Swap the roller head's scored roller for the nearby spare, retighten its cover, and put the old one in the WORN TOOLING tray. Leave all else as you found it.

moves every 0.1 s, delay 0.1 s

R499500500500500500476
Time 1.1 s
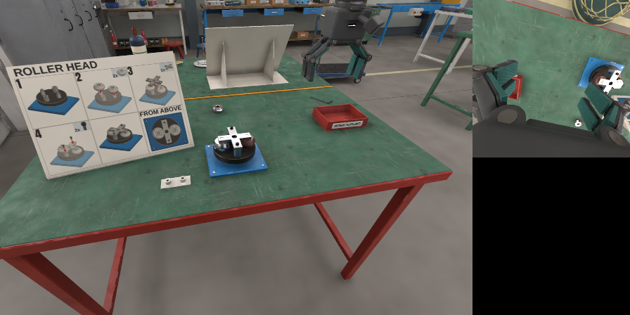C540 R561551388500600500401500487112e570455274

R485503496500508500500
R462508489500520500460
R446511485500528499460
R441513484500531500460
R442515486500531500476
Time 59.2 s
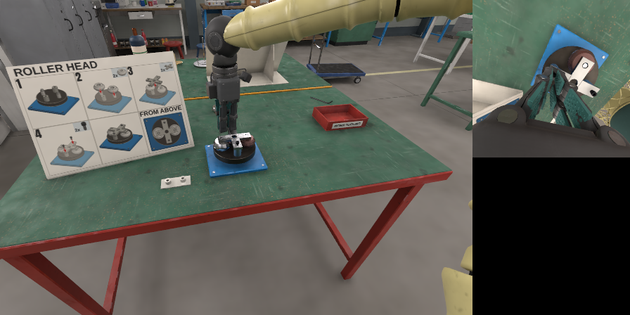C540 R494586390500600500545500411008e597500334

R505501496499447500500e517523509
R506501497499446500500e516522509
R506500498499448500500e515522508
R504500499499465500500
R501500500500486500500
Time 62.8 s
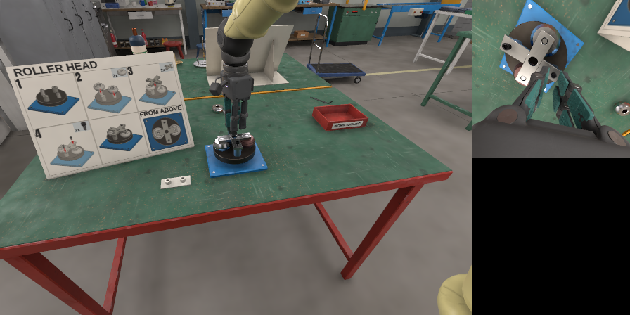C540 R501586393500600500462500593019e550466303

R500500493500557500500e450495476
R498499494500546499500e458498481
R498500497500523499500e478500491
R500500500500506500500
hold
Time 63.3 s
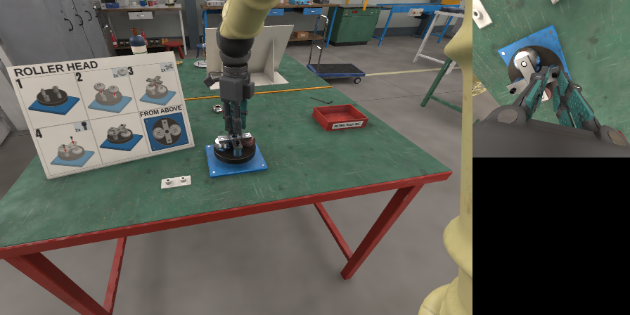C540 R501586390500600500546500589019e529463293

hold
R500500499
R500500500500500500481
R500500500
hold
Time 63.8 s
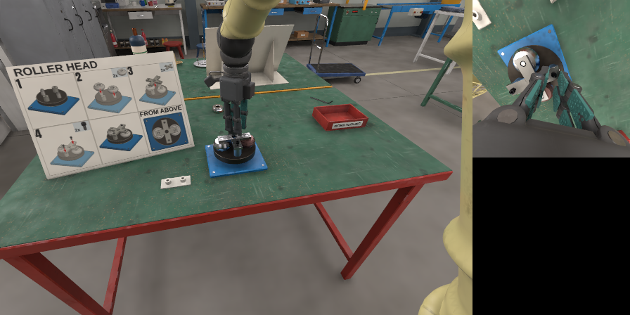C540 R501586390500600500547500588016e529463293

hold
R500500500500497500500
R500501502500478500500
R501502504500455500500
R500502506500444500500e550505524
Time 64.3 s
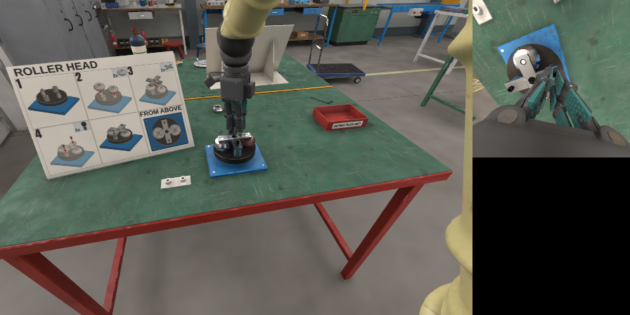C540 R501586391500600500534500594008e532463294

R499502506499442500500e553509527
R497502506499443501500e550513528
R496502505499443501500e548515527
R494502504500441501500e545518527
R494502503500441501500e542521527
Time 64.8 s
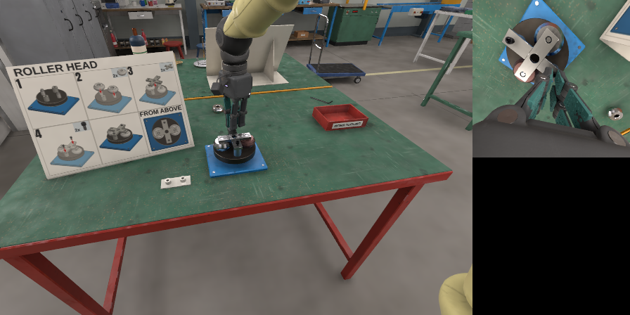C540 R500586394501600500434501576008e557468307

R493502502499442501500e539523526
R492502501499443501500e536524526
R492502499499442501500e534525524
R492501498500442501500e532525522
R493501496499443502500e530526521
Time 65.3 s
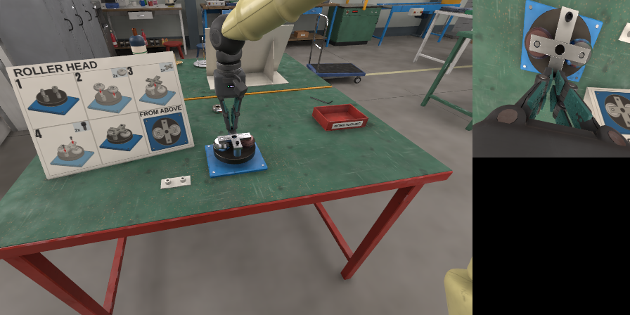C540 R497586395501600500403501476008e576479320

R494501495499443502500e528526520
R495501494499442501500e527527518
R497501493500442501500e525527517
R498501492499442501500e524526516
R499501492499443501500e522526515
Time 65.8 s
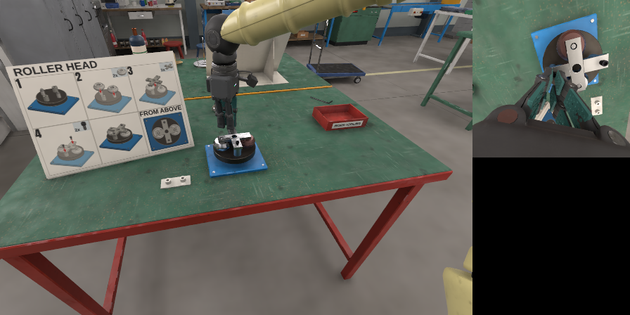C540 R494586392501600501477501403008e590492329

R501501493499443501500e521526513
R502501493499444501500e520525512
R504501493499445500500e519525511
R505501494499445500500e518525510
R505501495498446500500e516524509
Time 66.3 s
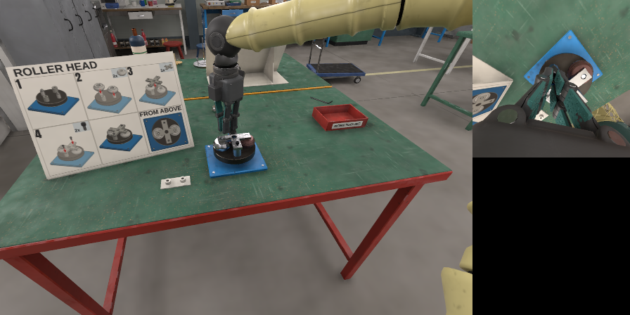C540 R495586389500600501574501432008e600505335

R506501497498446500500e514523509
R504501498499459500500e510517507
R502501498499480500500
hold
hold
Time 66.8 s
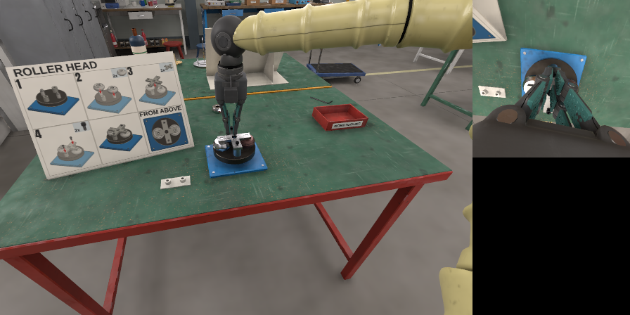C540 R498586388500600500600500503008e607514339

R499501498499500500514
R499501498499500500511
hold
R500500500500500500500
R499500500500503500500
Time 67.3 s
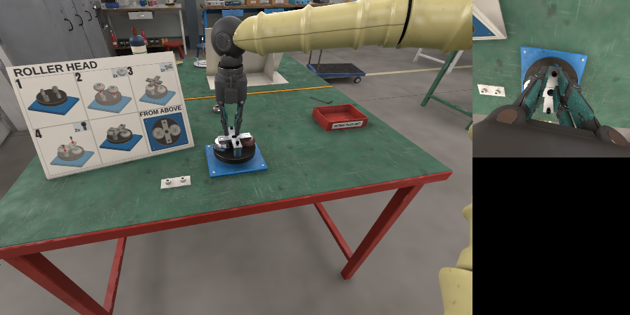C540 R498586388500600500600500504019e607514339

R497499500500522500500
R495499501500542500500e490484494
R494499502500551500500e487482493
R494500504500553500500e485480493
R495500505500554500500e483478492
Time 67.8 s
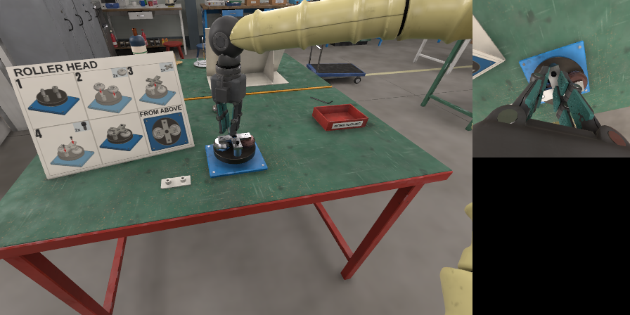C540 R496586388500600500588500453019e603508337

R495499505500555500500e482478491
R496500506500555500500e482478490
R498500507500557500500e481477488
R500499507500557499500e481476487
R501499506500557499500e480476486
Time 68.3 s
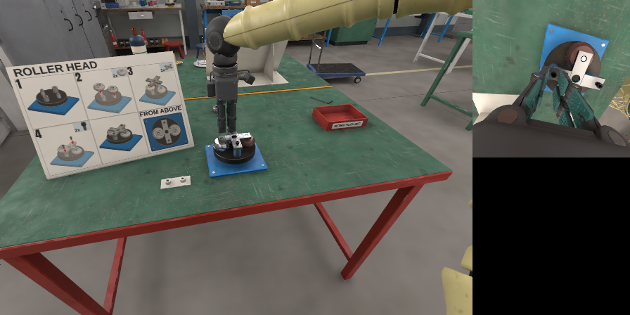C540 R494587392499600499503499400019e593496331

R503499506501557500500e479476484
R505500505501558500500e479476482
R506499504500558500500e477476481
R506499503500557500500e474476481
R507500502500557499500e472476479
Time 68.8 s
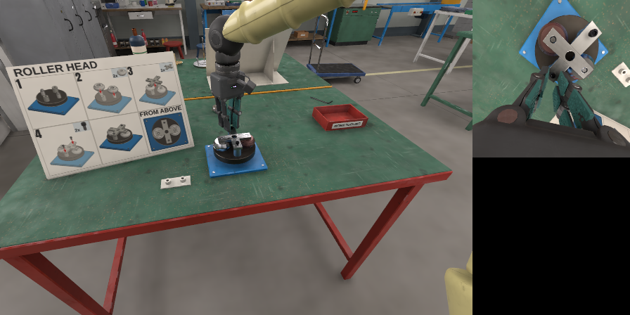C540 R496586395500600500413500451019e581483323

R507500500500556500500e470477478
R506500498500557500500e468478477
R506499497500557500500e465479476
R505499496500558499500e461480475
R504499495500557499500e459483475
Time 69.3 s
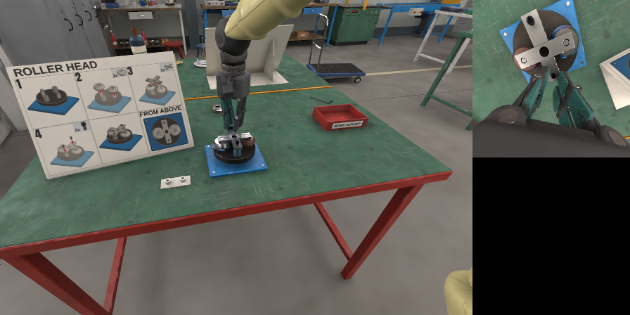C540 R500587395500600500416500555019e564471311

R503500494500557500500e456485475
R502500493500557500500e453488475
R500500492500557499500e450491475
R498500492500557499500e449495476
R498499495500542500500e462498482
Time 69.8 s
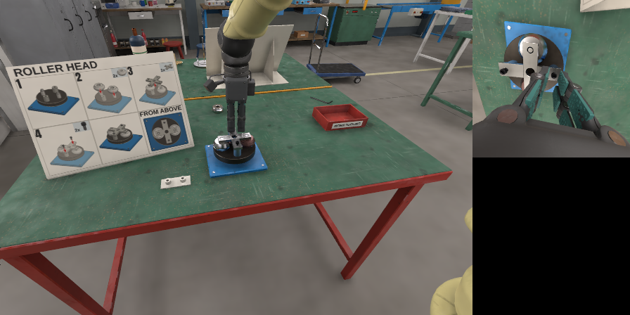C540 R501587391500600500510500600019e540464298

R499500498500518500500e483500492
R501500500500504500500
R501500500
R499500499500499500481
hold
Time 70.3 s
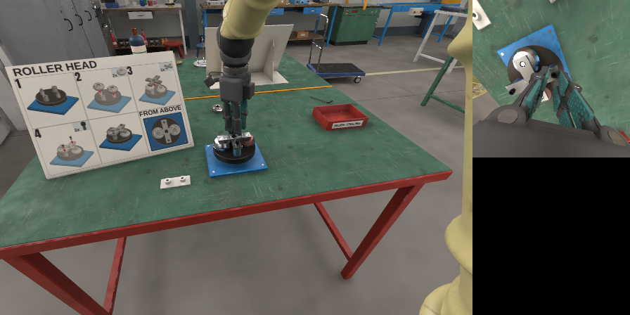C540 R501586390500600500547500588019e530463293

R500500500500500500500
hold
hold
R500501501500484500500
R502501504500461500500
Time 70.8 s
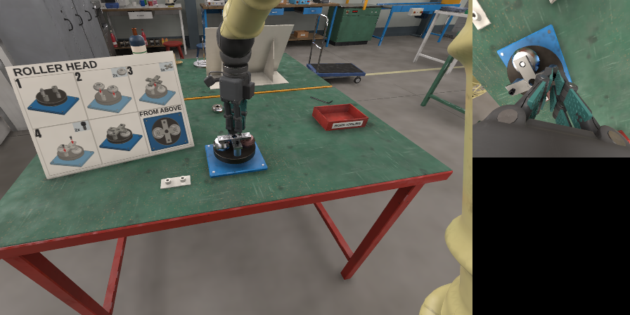C540 R501586390500600500547500588008e530463293

R502501506499446500500e550504524
R501500507499442500500e554508527
R499500507500441501500e552512527
R497500506500442501500e549515527
R496499506500442501500e546518527
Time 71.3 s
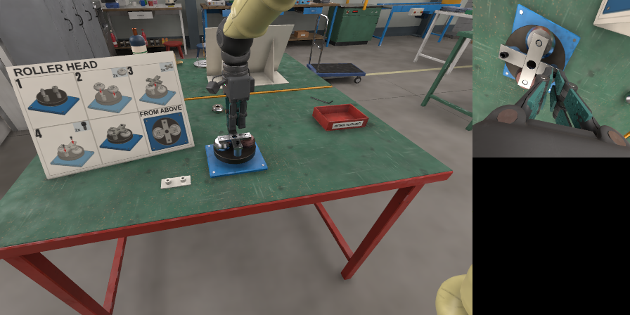C540 R501586393501600500458500591008e552466304

R495500505500442501500e543520526
R494500504500442501500e539522525
R493500503500442501500e536524525
R493500501500443501500e534524524
R493500499500442501500e531525522
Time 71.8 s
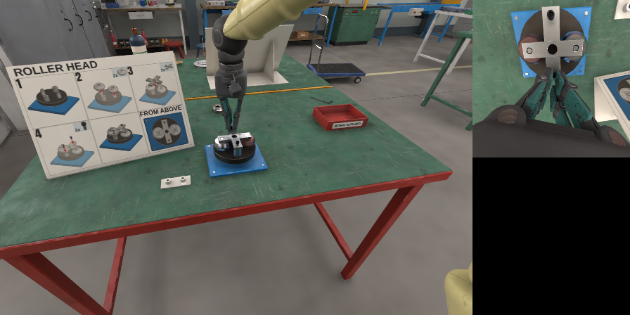C540 R498586395501600500400501504008e573477317

R494500498500443501500e529526520
R495500497500443501500e527526519
R495501495500442501500e525526518
R497501494499442501500e524525517
R498501493499443501500e523525516
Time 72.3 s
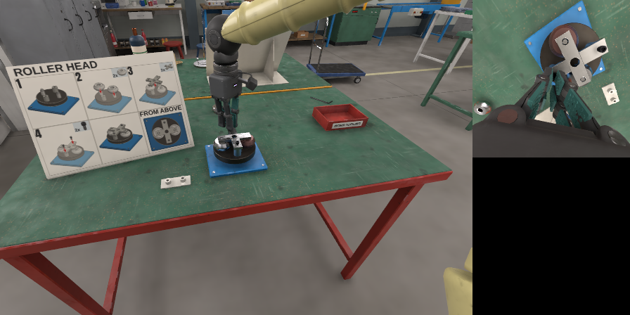C540 R495586393501600501451501413008e587490328

R499501493499443501500e521525514
R501501493499443501500e520526513
R502500494499445500500e519524511
R504500495500446500500e518524511
R505500495500446500500e518524510
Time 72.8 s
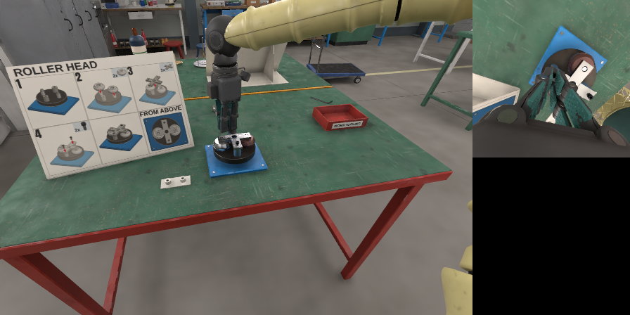C540 R495586390500600500553500415008e598503334

R506500496499446500500e516523509
R507501498499446500500e514521507
R506501498499454500500e512518506
R504501499500474500500
hold
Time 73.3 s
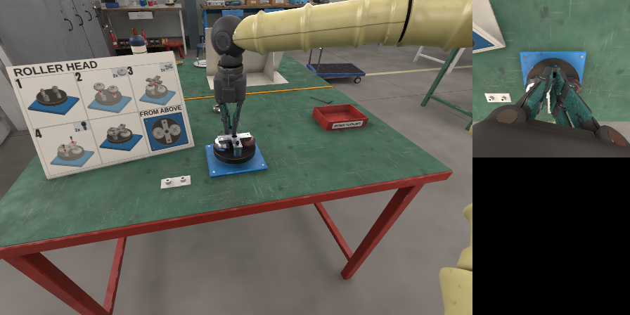C540 R498586388500600500600500497008e607514339

hold
R500501499499501499515
R500501499499501499511
hold
R500500500500500500500
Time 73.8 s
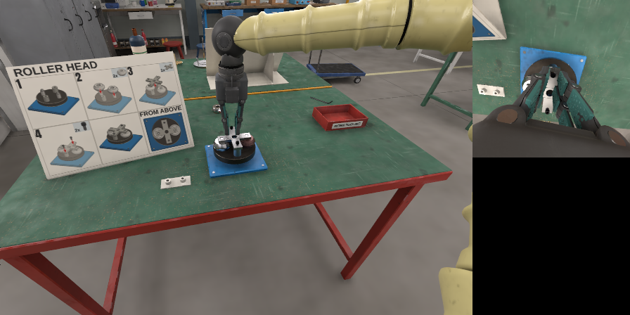C540 R498586388500600500600500504020e607515339

R499500500500501500500
R497500500500516500500
R494500500500537500500e491486495
R493498501500549500500e488482494
R494499502500553500500e486480493
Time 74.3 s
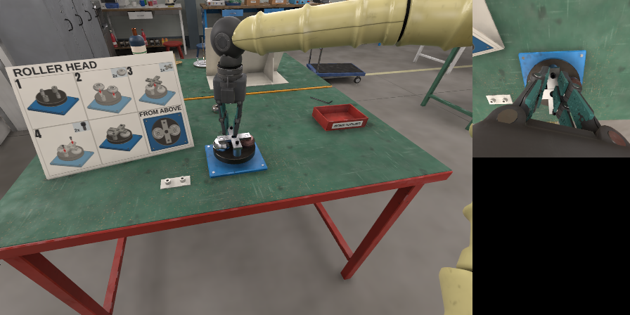C540 R497586388500600500597500477019e605512338

R495499504500554500500e484478491
R495499505500555500500e483478491
R496499506500555500500e482478490
R498500507500556500500e482477489
R499500507500557500500e481477488
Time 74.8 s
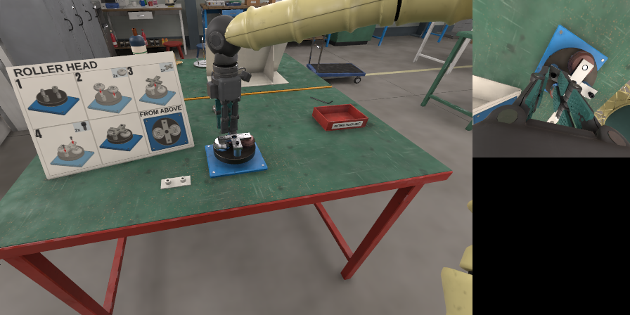C540 R494586391500600500531500405019e596500333

R500499507500558499500e480476487
R502499506500557499500e479477485
R503499505501556500500e479476483
R505499504501557500500e478476482
R506499503500558500500e476476481
